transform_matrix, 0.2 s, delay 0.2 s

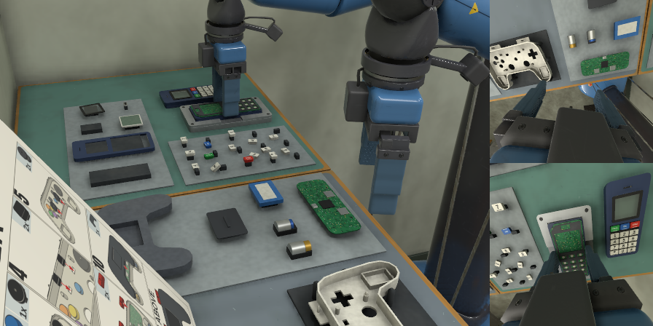R 389 -301 28, 0 0 -100, -37 -93 0, 52. L 494 116 110, 0 0 -100, -71 -71 0, 94. Camera 959 420 448, -56 -65 -51, -76 65 1
right matrix: 0.927 -0.374 0.000 0.389 -0.374 -0.927 -0.001 -0.301 0.000 0.001 -1.000 0.028; gripper: 0.052
left matrix: 0.708 -0.707 -0.004 0.494 -0.707 -0.708 0.001 0.116 -0.003 0.002 -1.000 0.110; gripper: 0.094

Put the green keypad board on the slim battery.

right matrix: 0.927 -0.374 -0.001 0.389 -0.374 -0.927 -0.001 -0.301 0.000 0.001 -1.000 0.028; gripper: 0.067
left matrix: 0.708 -0.707 -0.004 0.495 -0.707 -0.708 0.001 0.116 -0.003 0.002 -1.000 0.111
